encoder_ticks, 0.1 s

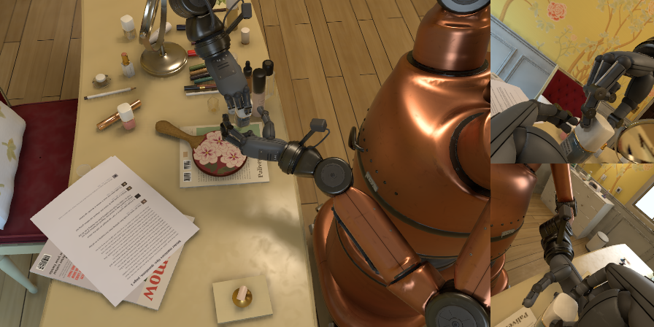R joints 23 57 45 86 158 -66 106, 451 -49 957, -21 -6 -98, -26 96 0, 14, tips 12 20 104, 12 56 105, 5 38 52, -8 37 47. L joints 73 118 59 126 -24 -27 -29, 451 -49 922, 26 -97 0, -97 -26 0, 60, tips 12 -3 105, 20 -75 105, 5 -75 105, -9 -34 55. Torso joints 130. Camera 507 545 1619, -6 -57 -82, -100 10 0
2312,2701,2561,3031,3851,1298,3249,14,12,20,104,12,56,105,5,38,52,-8,37,47,2879,3390,2721,3478,1778,1741,1721,60,12,-3,105,20,-75,105,5,-75,105,-9,-34,55,130

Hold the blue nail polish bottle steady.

2324,2703,2590,3033,3833,1286,3270,0,15,41,97,16,35,98,5,37,53,-8,37,47,2879,3390,2721,3478,1778,1741,1721,60,12,-3,105,20,-76,105,5,-76,105,-9,-34,55,130
